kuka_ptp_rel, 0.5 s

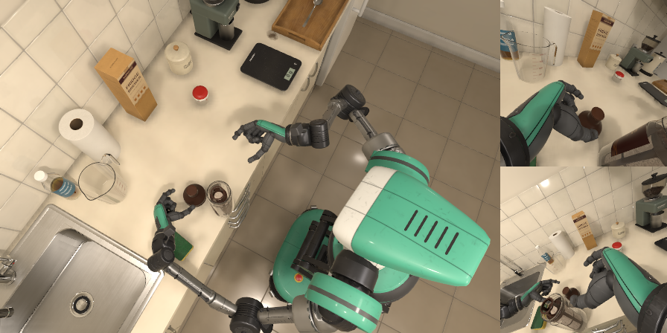R joints 85 43 -42 130 -131 89 -60, 498 -43 282, 43 75 -51, 87 -49 0, 47, tips 15 4 124, 15 89 125, 6 44 74, -10 40 66, -22 39 60. L joints 57 33 -16 81 85 -74 25, 627 156 106, -16 -81 -56, -98 19 0, 50, tips 15 -2 125, 15 -91 126, 6 -44 74, -10 -40 66, -22 -39 60. Torso joints 204. Camera 315 272 1156, 15 -29 -94, -88 -47 1

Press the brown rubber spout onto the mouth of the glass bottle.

R: GRIP(46.8)
L: PTP_REL {A1 -3.55, A2 -1.75, A3 -1.64, A4 3.51, A5 -2.62, A6 3.65, A7 1.65}
L: GRIP(31.6)
L: SET_thumb({thumb_x 0.1, thumb_y -10.1, thumb_z 0.0})
L: SET_index({index_x 0.1, index_y 11.3, index_z 0.0})
